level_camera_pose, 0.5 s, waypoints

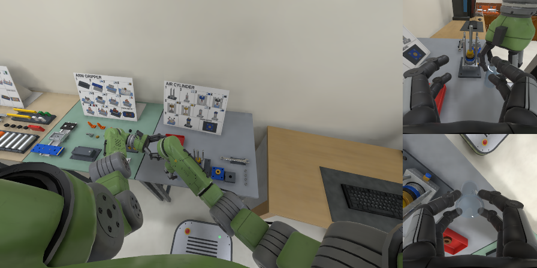R -123 742 292, 0 100 0, -80 0 -60, 28, tips 19 -22 146, 18 22 146, -18 22 146, -18 -23 146. L -192 666 387, 96 26 -14, -14 0 -99, 72, tips 18 44 147, 18 -44 147, -18 -43 147, -18 44 146. Base. Camera 825, 0 81 59, 100 0 0
R469685323500600500420500440028t500500500i500500500m500500500r500500500 L452666347596526486486500401072t500500500i500500500m500500500r500500500 B500500500

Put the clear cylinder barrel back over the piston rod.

R469672323500600500420500440013t499526488i500463481m500464482r500537481 Lr500500501
